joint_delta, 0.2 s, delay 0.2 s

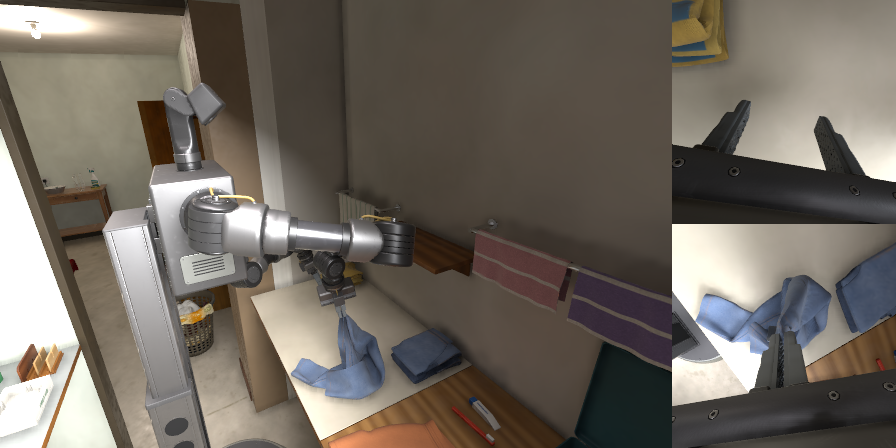R joints 80 25 -108 126 -70 -34 111, 411 -131 255, 23 15 -96, 95 -27 18, 3. L joints 13 -9 35 98 -72 -88 23, 503 290 151, 36 -9 -93, -24 -97 0, 71. Torso joints 932. Base. Camera 22 -957 874, 40 86 -33, 90 -44 -5

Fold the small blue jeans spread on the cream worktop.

R554499544524492542585501 L500499501500499500499500 B500500500
